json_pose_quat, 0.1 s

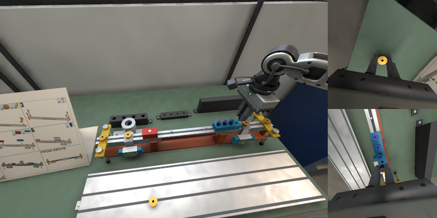R 388 -330 159, 0 0 -100, 100 -1 0, 13. L 188 564 13, 0 0 -100, 97 25 0, 25. Base. Head -7 46. Camera 120 -10 508, 69 -8 -72, -12 -99 0
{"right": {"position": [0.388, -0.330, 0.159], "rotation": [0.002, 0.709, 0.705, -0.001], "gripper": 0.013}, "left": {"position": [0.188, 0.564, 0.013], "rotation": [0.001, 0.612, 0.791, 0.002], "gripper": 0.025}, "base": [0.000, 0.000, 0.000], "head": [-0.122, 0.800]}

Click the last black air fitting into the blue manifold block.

{"right": {"position": [0.388, -0.329, 0.155], "rotation": [0.003, 0.709, 0.705, 0.000], "gripper": 0.000}, "left": {"gripper": 0.000}}
